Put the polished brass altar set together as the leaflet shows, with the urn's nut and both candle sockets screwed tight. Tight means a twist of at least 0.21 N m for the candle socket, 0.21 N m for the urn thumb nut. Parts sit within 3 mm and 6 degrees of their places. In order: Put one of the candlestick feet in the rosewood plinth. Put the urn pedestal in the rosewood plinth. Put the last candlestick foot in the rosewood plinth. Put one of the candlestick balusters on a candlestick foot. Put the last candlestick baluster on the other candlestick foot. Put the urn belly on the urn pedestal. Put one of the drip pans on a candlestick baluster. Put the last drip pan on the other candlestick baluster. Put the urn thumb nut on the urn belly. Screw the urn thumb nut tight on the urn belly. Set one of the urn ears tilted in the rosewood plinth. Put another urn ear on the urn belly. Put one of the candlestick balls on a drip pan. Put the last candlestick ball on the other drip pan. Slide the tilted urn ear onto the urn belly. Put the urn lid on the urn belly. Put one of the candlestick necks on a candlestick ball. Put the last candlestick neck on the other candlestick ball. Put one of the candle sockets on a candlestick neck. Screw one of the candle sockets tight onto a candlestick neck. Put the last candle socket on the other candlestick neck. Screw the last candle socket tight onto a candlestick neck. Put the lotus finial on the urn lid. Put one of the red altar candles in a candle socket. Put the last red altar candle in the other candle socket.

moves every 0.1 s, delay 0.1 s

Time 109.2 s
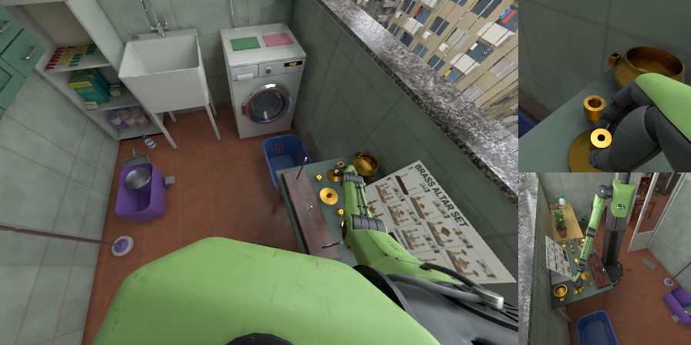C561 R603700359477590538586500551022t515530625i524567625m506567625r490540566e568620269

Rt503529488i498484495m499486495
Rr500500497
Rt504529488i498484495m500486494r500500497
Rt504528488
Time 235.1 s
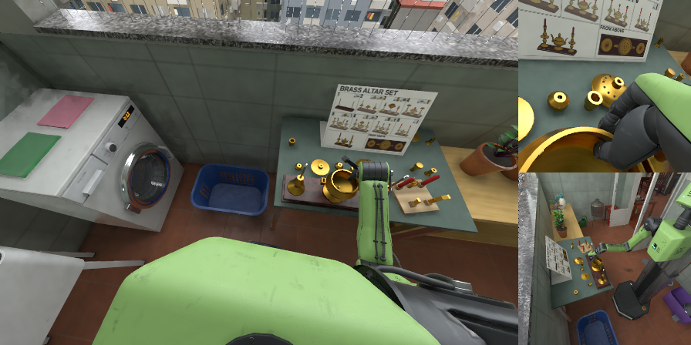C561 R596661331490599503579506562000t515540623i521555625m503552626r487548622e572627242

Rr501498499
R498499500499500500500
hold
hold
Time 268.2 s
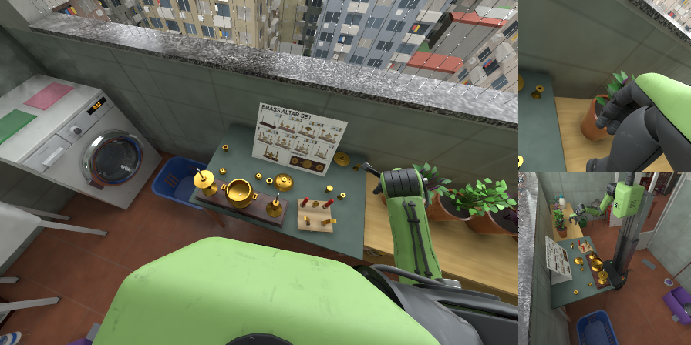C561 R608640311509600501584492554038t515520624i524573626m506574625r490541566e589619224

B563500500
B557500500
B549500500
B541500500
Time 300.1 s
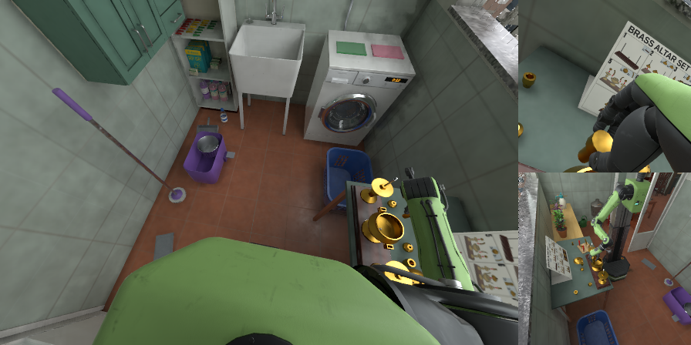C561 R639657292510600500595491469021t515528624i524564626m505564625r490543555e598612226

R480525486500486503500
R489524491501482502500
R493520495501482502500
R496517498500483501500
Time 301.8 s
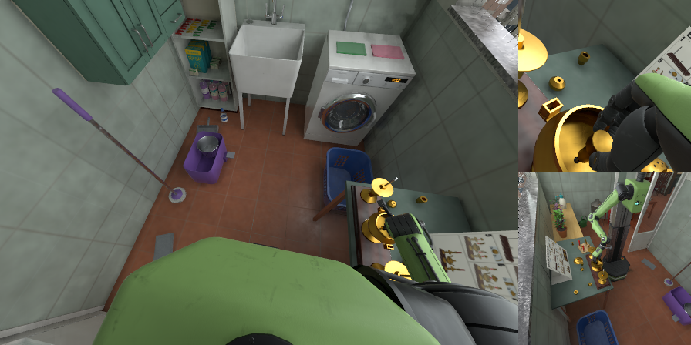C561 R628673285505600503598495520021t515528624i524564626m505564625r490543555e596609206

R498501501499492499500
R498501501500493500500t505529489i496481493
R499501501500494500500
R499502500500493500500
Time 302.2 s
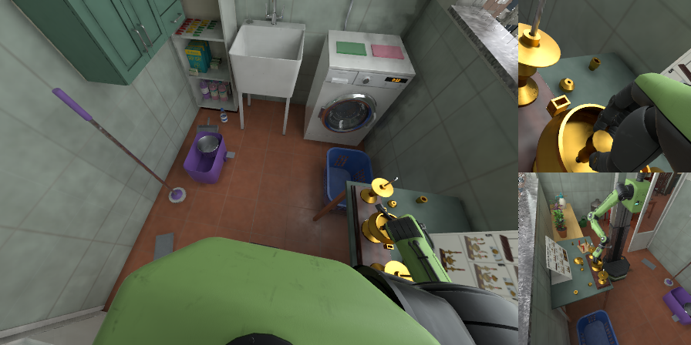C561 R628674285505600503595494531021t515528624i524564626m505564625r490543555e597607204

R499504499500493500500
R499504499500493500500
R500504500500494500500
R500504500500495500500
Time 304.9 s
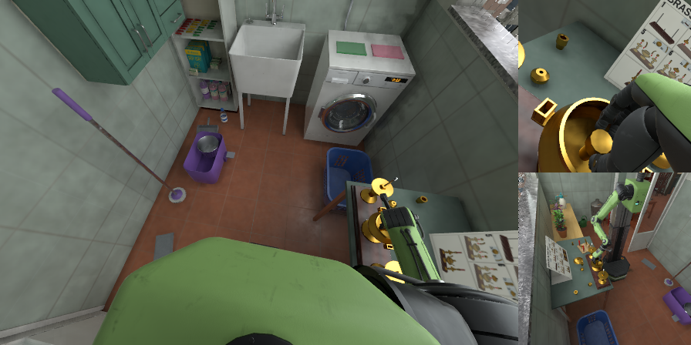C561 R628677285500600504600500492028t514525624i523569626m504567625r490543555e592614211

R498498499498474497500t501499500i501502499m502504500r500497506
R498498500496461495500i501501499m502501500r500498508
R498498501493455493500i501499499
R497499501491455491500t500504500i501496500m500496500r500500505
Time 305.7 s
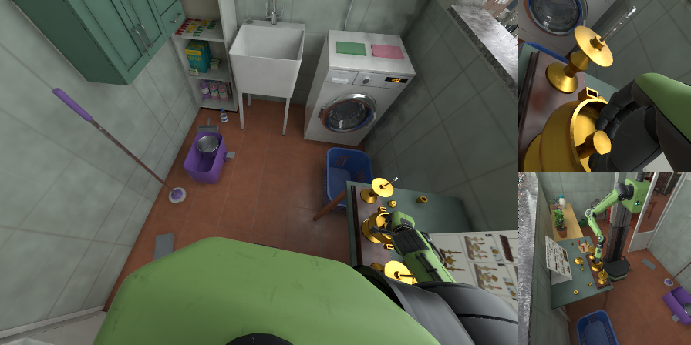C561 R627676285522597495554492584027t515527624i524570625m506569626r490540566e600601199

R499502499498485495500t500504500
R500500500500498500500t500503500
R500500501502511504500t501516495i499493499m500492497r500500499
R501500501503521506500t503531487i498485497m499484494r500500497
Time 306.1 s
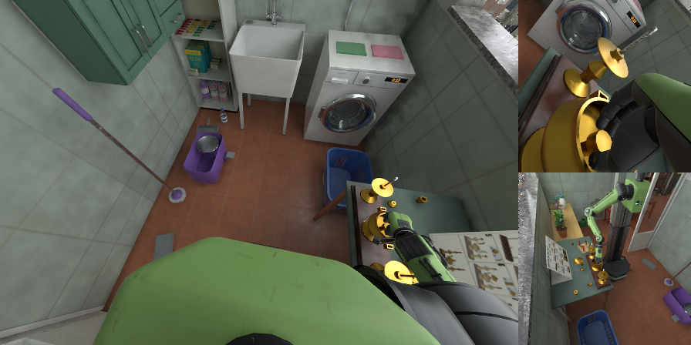C561 R627677285528596497539492592027t515529625i524571625m506570626r490540566e601599198

R502499501505530509500t506542478i498479494m499478490
R502499501507536510500i498482494r500500497
R503499500509539511500i498481493m500477490r500500497
R503499499510540510500
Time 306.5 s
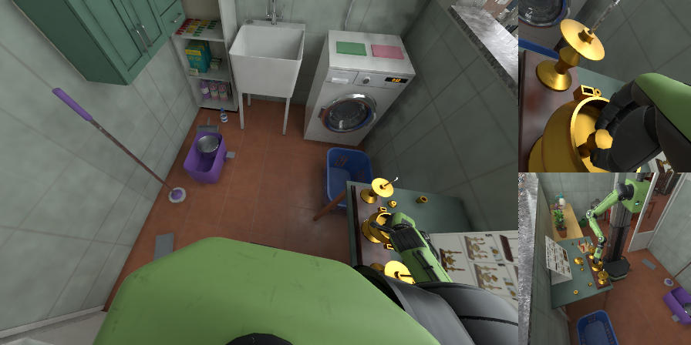C561 R627677285513599496576493565021t515532624i524567625m506569625r490541563e599603200

R503499499509541508500i497481493m499478491r500500497
R502499499507540506500t504532486i497486496m498483494
R501499499504535505500t501512497i499495499m499494499r500500501
R500500499501528503500t499500500i501501500m501502501
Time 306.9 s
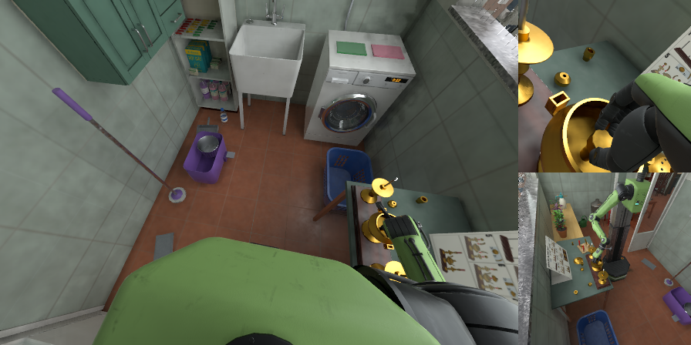C561 R628677285502600504599498512021t516531624i524567625m506567624r490541559e594610206

R500500499499517502500t499499500i501502500m501503501
R499500499499507501500t499498499i500504500m501504500
R500500499500497500500m500503500
R500500499501488499500t500499499i500502500
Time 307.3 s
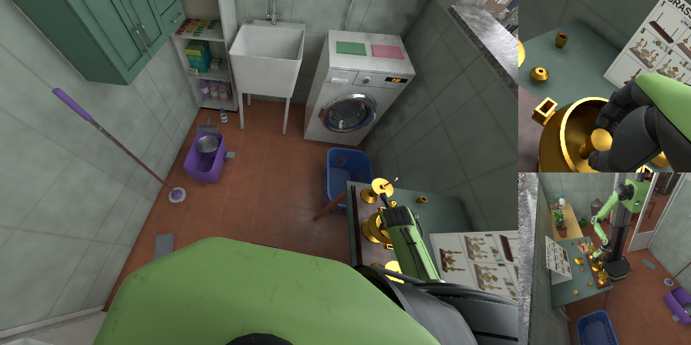C561 R628677285500600504600500492027t516528624i525571625m507571625r490541561e592615212

R499498500499473497500m500499500
R498498500496461495500i500498500m500497500
R498498500493455493500t500496500i499497500r500500501
R497498501491455491500t500502500m499497500r500500505
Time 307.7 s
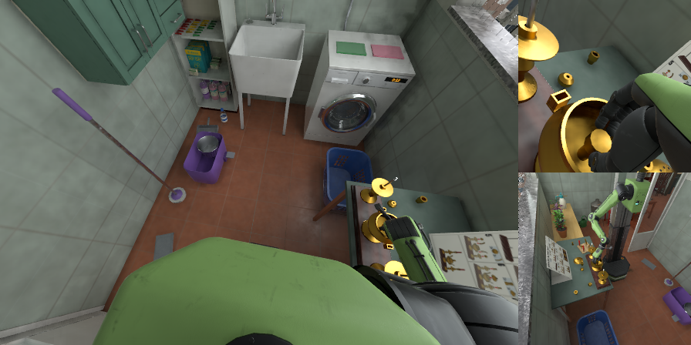C561 R628676284505600501594495534028t515528624i525571625m507570625r490541561e595609205

R497500502490455489500i499501500m499500500
R497502501490457488500t500503500
R497503500493463489500t499502500i500501500r500500501
R498503499496471491500t500504499i500497500m500497499
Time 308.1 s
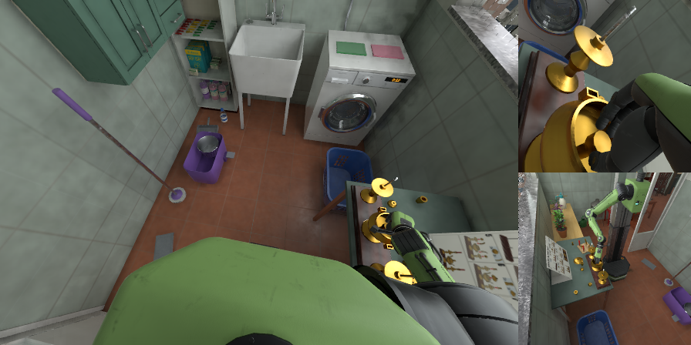C561 R627676285522597495554492584027t516529624i524571625m506570625r490541566e600602199

R499502499498485496500t502521493i499488497m500489496r500500497
R501501500500498500500t504535484i498481494m500482492
R501500501502511504500t504539481i498481494m499479492r500500497
R501500501503521506500t503535484i498484495m499482493r500500497
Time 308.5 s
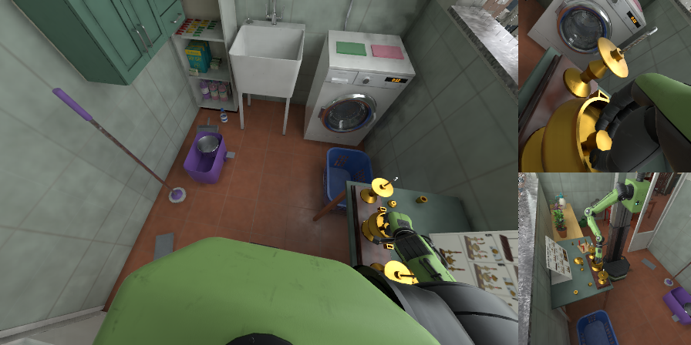C561 R627677285528596497539492592021t516531623i524566624m506568624r490541564e601599198

R502499501505530509500t504538481i497483494m499480492r500500497
R503500500507536511500t503534483i497485495m500482493
R503500499509540511500t503533484m501483493r500500497
R503500498510540510500t502529487i498488496m501486495
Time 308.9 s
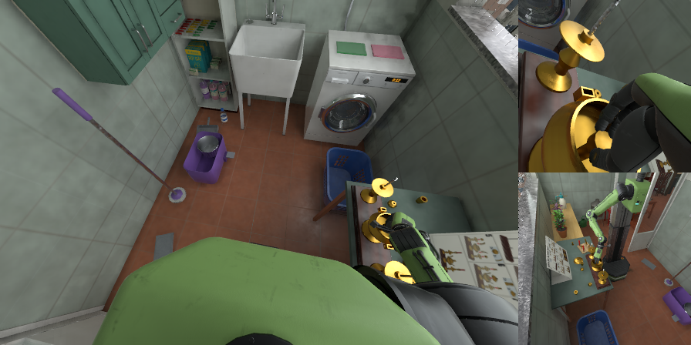C561 R627677285513599496576493565020t516532623i523566625m505568624r490541561e599603200

R503500498509540508500t501527488r500501497
R502500498507540507500t501522491i499490497m500489496
R501500498503535505500t500508498i500497499m500496499r500500501
R500500498501528503500t499500500i500501500m500501501
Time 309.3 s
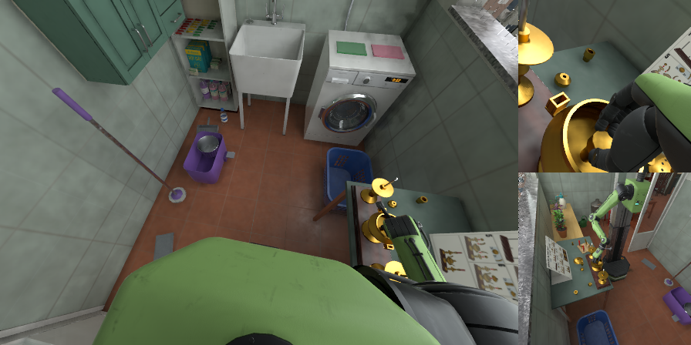C561 R628677285502600505599498512021t517531624i524566625m506567624r490541557e595610206

R499500498500517502500t499499500i499503500m500503501
R499501498499508501500t499499499i499503500m500503500
R499500499500497500500
R500499500500488499500m499500500
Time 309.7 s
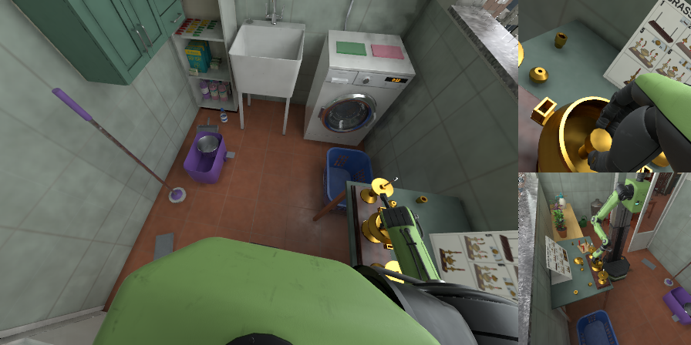C561 R628677285500600504600500491027t517528624i523570625m506570624r490541559e592614212

R500499500499473497500m500497500
R498498501497461495500t499496501i501499500m500499501r500499507
R497498501493455493500t499502500i500499500r500499506
R497498501490454491500t500511498i500495499m500497499r500500503
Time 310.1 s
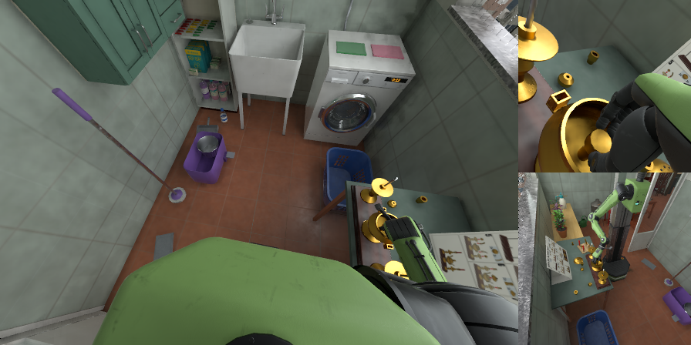C561 R628676285505600502594495533028t516526624i524571625m506569625r490540563e595609205

R497500501489455489500t502526491i499488497m500489496r500501498
R497502501490456488500t504537483i498480494m500483492r500500497
R498503501493462489500t504536482i498481494m500484493r500500497
R498503501496471492500t505537482i498480494m500482493r500500497
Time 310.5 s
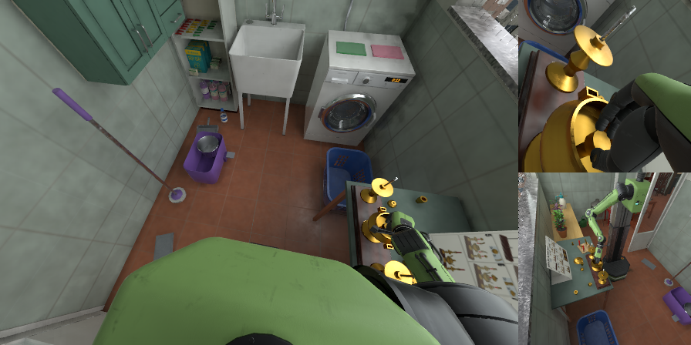C561 R628676285523597495554492584020t515532623i524567624m506567624r490540562e600601199

R499503501498484495500
Ri497481494m499481492r500501497
R500503501500499500500t508537481
hold
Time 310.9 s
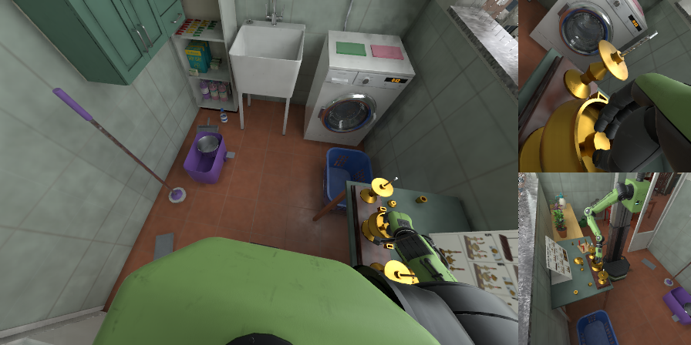C561 R627676285530595498535492593019t512532623i524565624m506567625r490541559e602598198

Rt510538480r500501498
hold
R501503500500503501500
R501503500500506502500r500501499
R501503500501513504500
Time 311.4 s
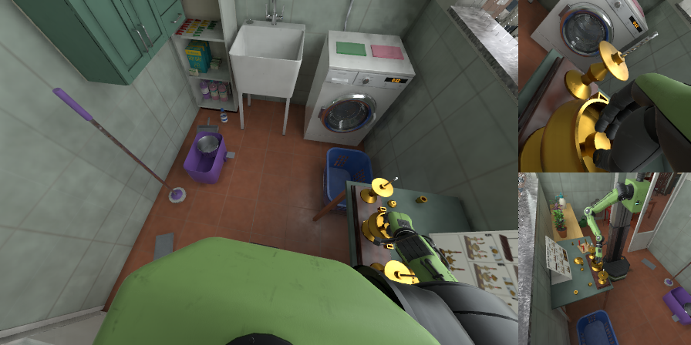C561 R627676285529596498535491593019t512533623i524566624m506567625r490542557e602598198

R502503500503521507500
R502503500505531510500
R503503499507538511500
R503504499509541511500t510532485i498483495m499482492
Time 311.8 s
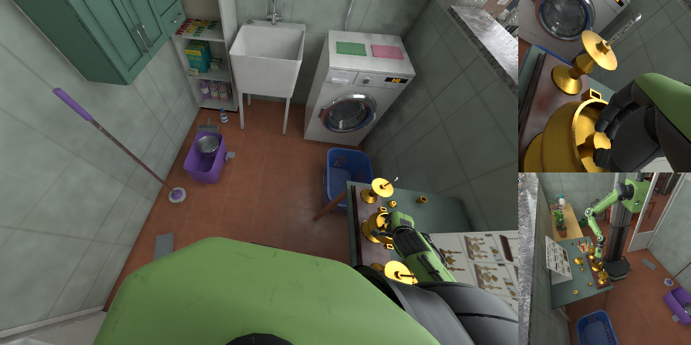C561 R627676285520598496559492580018t513534622i524566625m506567625r490543556e601601199

R504505498510541511500t507527487m499483492
R503505497509542509500
R502506497506542508500i498486494m500482492
R502506497503537506500t505518492i498491496m500487494r500499502
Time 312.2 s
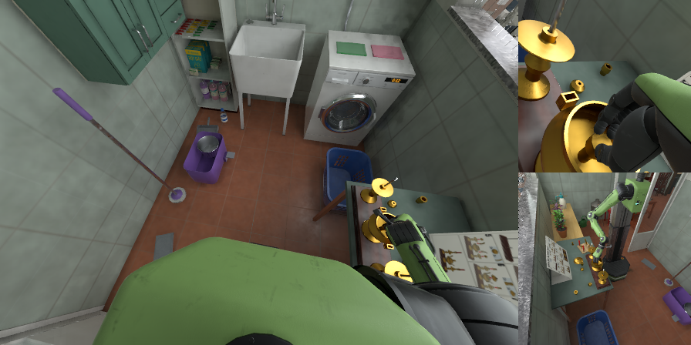C561 R628675285505600503594494535012t513538621i524563624m505568625r490543556e597607204

R501506496500530504500t503501500i499500500m501495499r500499505
R500506496499520503500t502487502i500506501m501502501r500496507
Rt501485503i500507502r500498507
R499506497500499501500t501483503i500507502m501503502r500499505
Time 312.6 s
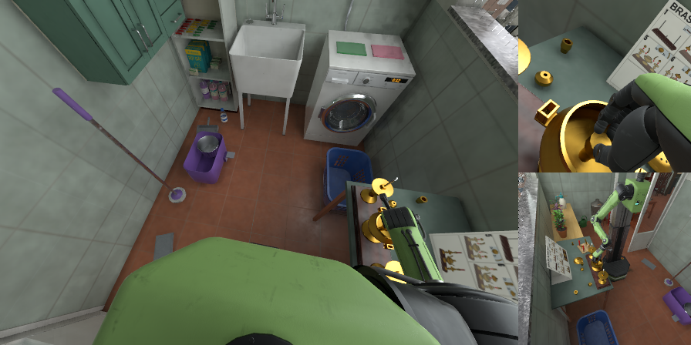C561 R628675285501600505600499494013t515537622i524564624m506568624r490541560e593614211

R500505497500490500500t500485502i499507501r500501503
R500502498499475497500t500496500i499503500
R498499500496462495500t500501500i499500500r500500501
R497498500493455493500t500504500i500498500m500499499
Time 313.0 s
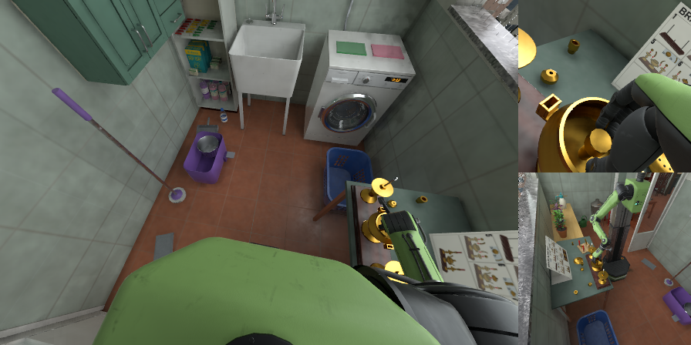C561 R628677284502600504599498510036t515520624i523572626m507571626r490540566e594611207

R497498501490455491500t500505500i500495500m499494499
R497500501489455489500t500506500i500498499m500498499
R496502501490457488500m500499500
R496503500493463490500t500504500
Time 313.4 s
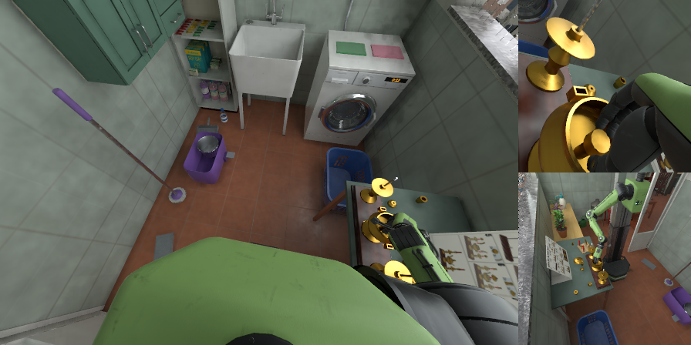C561 R627676284515599495572493569029t515525624i524571626m506568626r490540566e599603200

R497503500496471492500t499504500
R499502500498485496500t499504500i500501501
R500501500500499500500t500504500
R500500500502511504500t501508497i500497499m500494498
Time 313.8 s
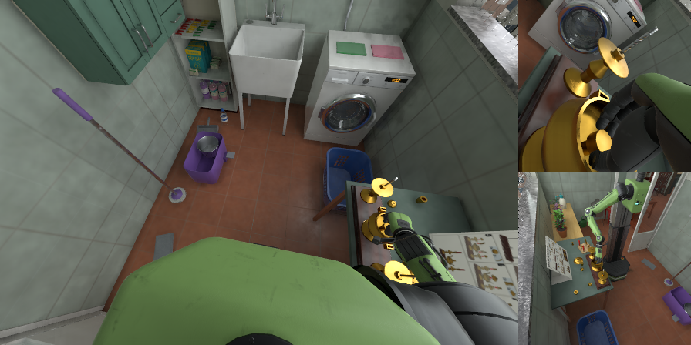C561 R627677285529596497537492593026t515529625i523571625m506570626r490540566e601599197

R501500501503520506500t502524491i499488497m499486495r500500497
R502500501505530509500t505537482i498480494m499479491
R502499500507536511500t505537482m499479491r500500497
R502499499509539511500t504533484i498485495m499480492r500500497
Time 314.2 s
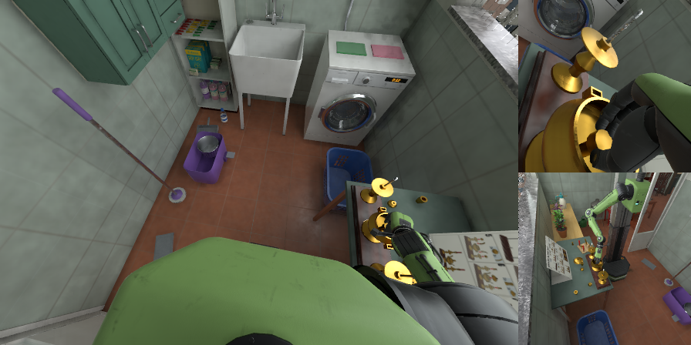C561 R627677285519598495560492579021t515532624i523568625m506569625r490540564e599602199

R502499498510540510500t503528488i498488496m499483494r500500497
R502499498508540508500
R502500498506540506500t501521492i499490497m500488496
R501500498503535505500t499508498i500497499m500496499r500500501
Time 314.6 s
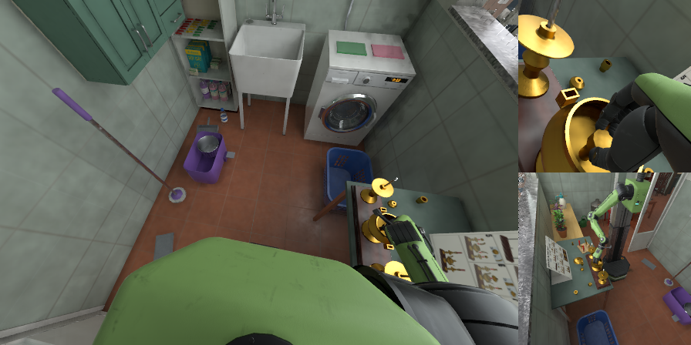C561 R627677285504600502594496533021t517532624i523568625m505568625r490540561e596608203

R500500498501527503500t499500499i500501500m500502500
R500500498500517502500t499499499i500502500m500503500
R499500498500508501500t499498499i500503500m500504500
R499500498500497500500t499499500
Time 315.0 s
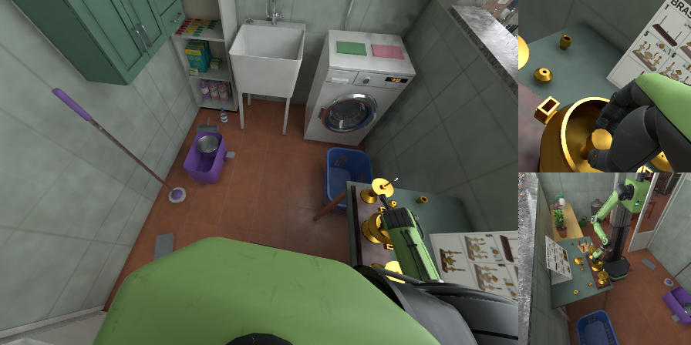C561 R628677284500600504600500493025t517530624i524570625m505570625r490540561e592614211

R500499500500488499500m500499500
R500498500499473497500i499500500m500497500
R499498501497461495500
R498498500493455493500t500499500i500498500r500500501
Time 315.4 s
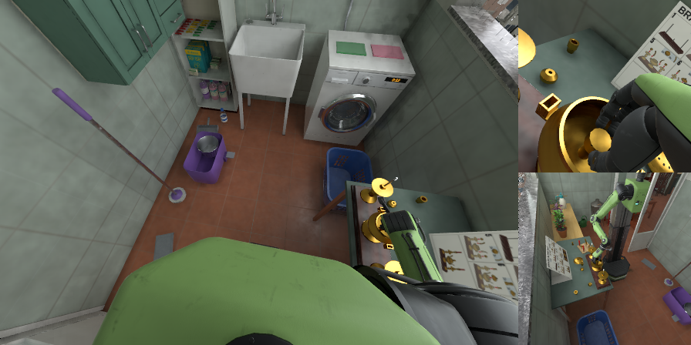C561 R628677284502600504599498510028t516528624i524572625m505570625r490540561e594611207

R497498501490454491500t499502501i500497501m501497501r500500505
R497500501489455489500i500499500m501496500
R497502501490457488500t499503500i500501500m501501500
R497503501493463489500t499505500r500500501
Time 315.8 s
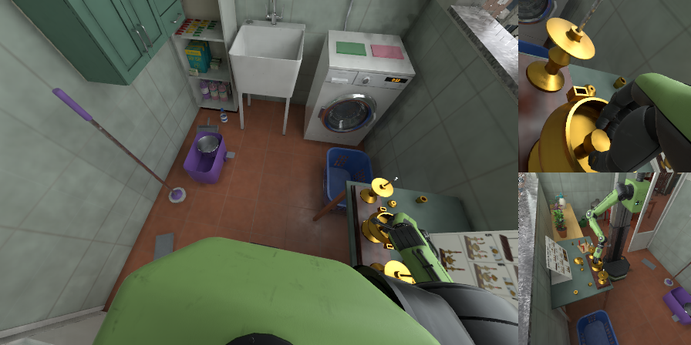C561 R627676284515599495572492569025t516529625i524571626m506568625r490540565e599603200

R497503500496471492500t500507498i500496499m500497499
R499503500498485496500t501508498i500495499m500494499r500500498
R500502500500498500500t501508497i500495499m500492498r500500497
R501501501502511504500t500509497i500497500
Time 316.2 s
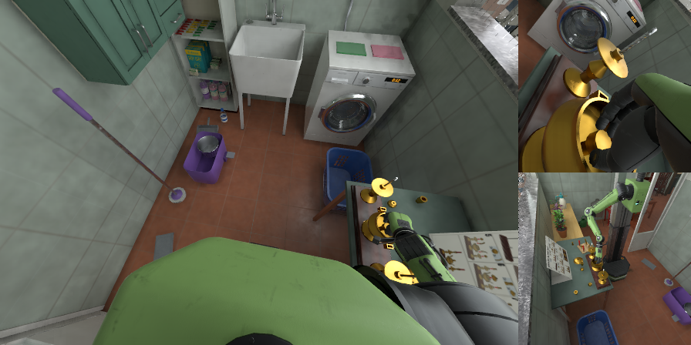C561 R627677285529596497537492593023t516531625i524569625m506569625r490540566e602599198

R502501501503521507500t500511497i499497500r500501498
R502501500505531509500t501513497m500492498r500501498
R502501499507537511500
R503501499509541511500t502515496i500496499m500491498
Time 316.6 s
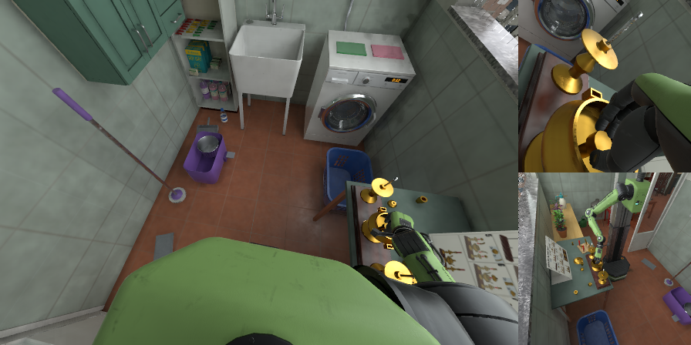C561 R627676285520598495559492580022t515531624i523568625m506569625r490541563e600602199

R503501498510542510500
R502502497509542509500t501516494i499494498m500490497r500500499
R501502497507541507500t501513496i499496499m500492498
R501502498503536505500t500504499i499499500m500497499
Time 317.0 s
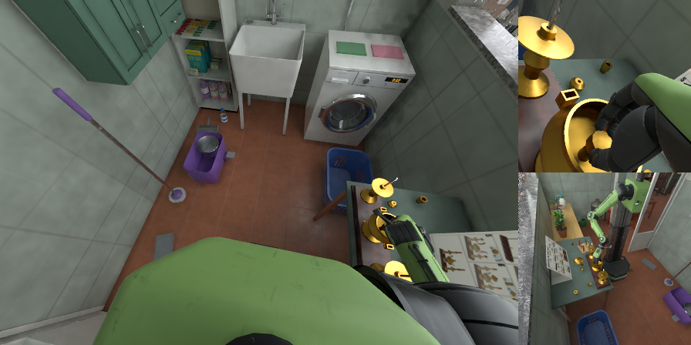C561 R628676285504600502594495534022t516531624i524568625m506569625r490541562e596608204

R500501498500530504500t499499500i500501500m500501500r500500501
R500501498499519502500t499498500i500502500m500502500r500500501
R500501498499509501500t499497500i500503500m500503500
R500500498500499500500
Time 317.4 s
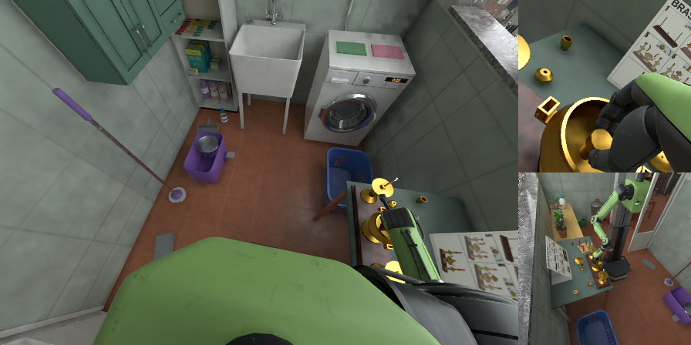C561 R628677285500600504600500494026t516530625i524570625m506570625r490541562e592614211

R499499500501489499500m500501500
R499499500499473497500t500497500i500499500m500498500
R499498500497461495500t500496500i500498500r500500502
R498498500493456493500i500497500
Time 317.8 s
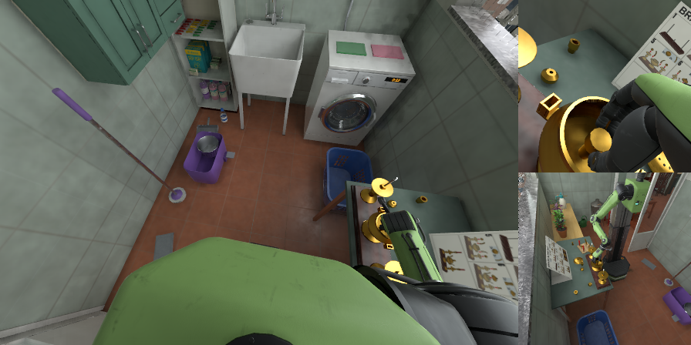C561 R628677284502600504599498510029t516527625i524572625m506572625r490541562e594612207

R497498501490455491500t499505500i499500500m500497500r500499504
R497500502490455489500t499505500i499500500m500498500
R497502501491456488500t499505500m500501500
R497503500493463489500t500505500m500501500
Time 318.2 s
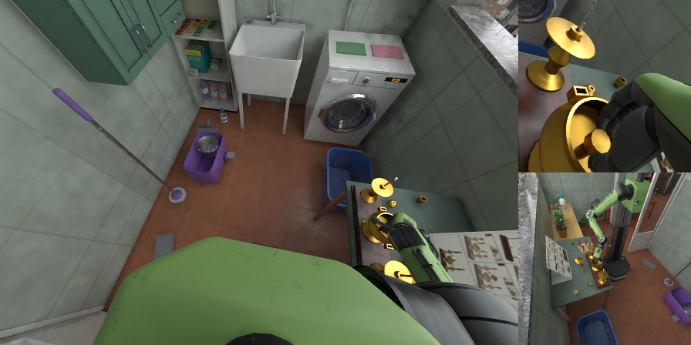C561 R627676285515599496572492569027t515528625i523571625m506569625r490540566e599603200

R498503500495471491500i501500500
R499502500498484495500t501506498i500497499m500496499
R500501500500494498500t502522491i499488497m500488496r500500497
R500500500500499500500t504537482i498481494m499481492
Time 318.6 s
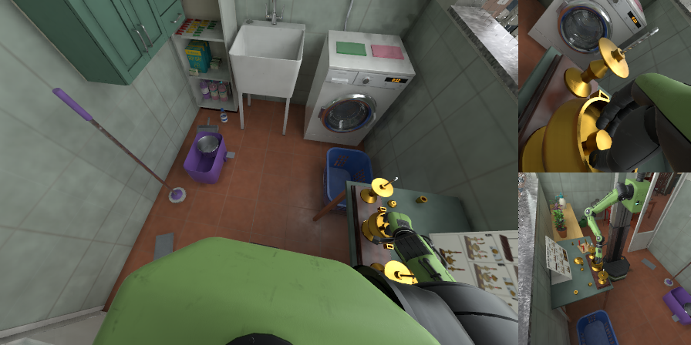C561 R627677285529596497536492593025t515530625i524571625m506570625r490540566e601599198

Rt505541479i498481494m499479491r500500497
Rm499479491r500500497
R501500501500502500500t504540479r500500497
R502500502501505501500
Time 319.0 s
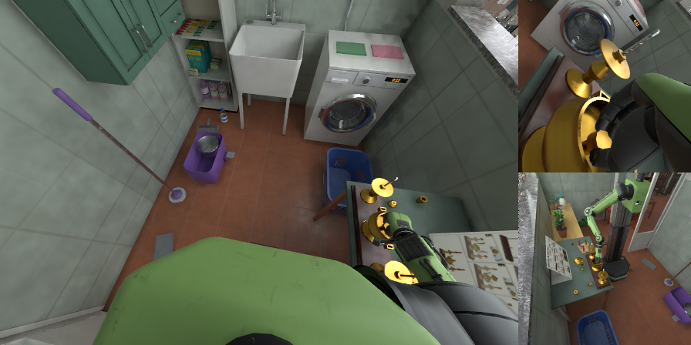C561 R627677285529596497535492593020t516532624i524567624m505568624r490540563e602598197

R502500502502513504500r500500497
R503500502503521506500
R504500502505530509500
R504500501508537511500r500501498
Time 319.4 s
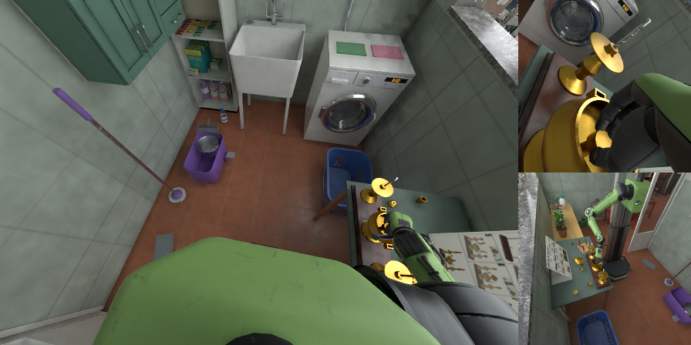C561 R628677285524597495550492586020t516532624i524567624m505567624r490540559e601601199

R504500500510540511500
R504500499510541510500
R504500499509541508500t503540478m501481493r500501499
R503501498507541507500t501532485i498487496m501486495
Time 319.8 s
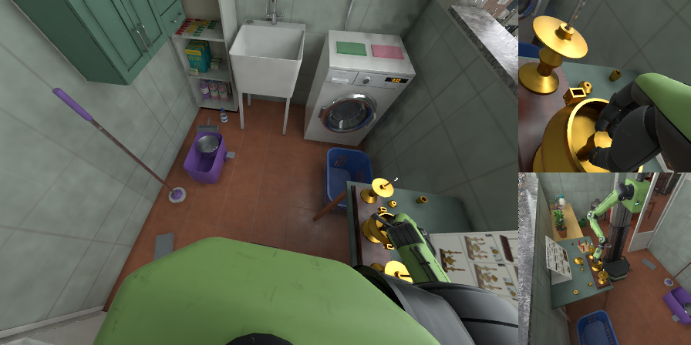C561 R628677285507600500588494547020t517532624i524566624m505567624r490541557e597607202

R502501498504536505500t500512497i499496499m500495499
R501501498501529503500t500499500i500501500m499501500r500499501
R501501498500519502500t500499500i500503500m499502500
Rt500498499i500504500m499504500
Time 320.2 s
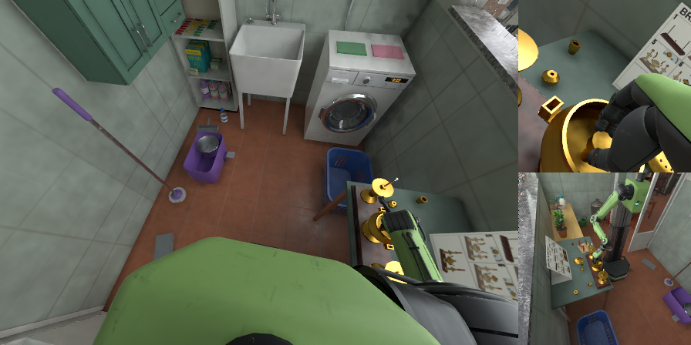C561 R628677285501600504600499499022t517529625i524566625m505567624r490542557e593613210

R500500499500498500500i500503500
R500500499500488499500i500502500m500502500
R500499500499474497500i500499500m500502501
R499498500496461495500i500497500
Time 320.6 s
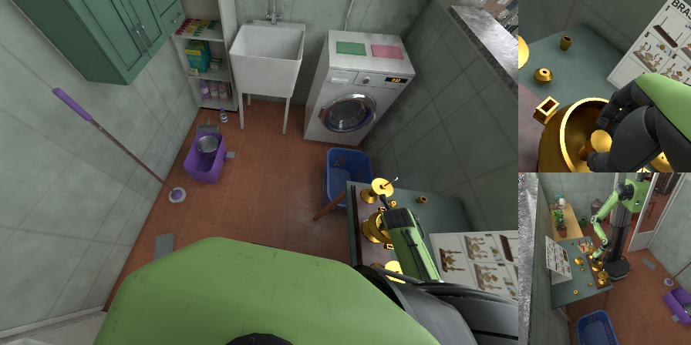C561 R628677285501600504600499499028t517527624i524570625m504569623r490541558e593613210

R498498501493455493500i500496500
R496498501490454491500t498498500i500499501m502498501r500499509
R496500501489455489500i500502501m502497501
R497502501490457488500r500500507
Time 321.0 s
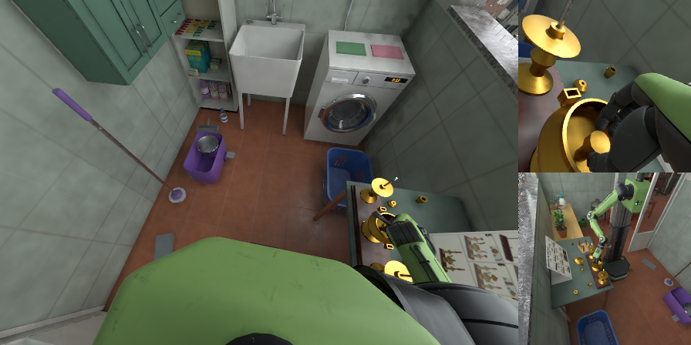C561 R628676285510599497583493556028t517527624i524568625m505571625r490540559e598605202

R498503500493463489500m500495500
R498503500496471491500t500499500m500495500
R499502500498485496500i500499500m500499500
R499501500500498500500t501516496i499491498m500493497r500500499
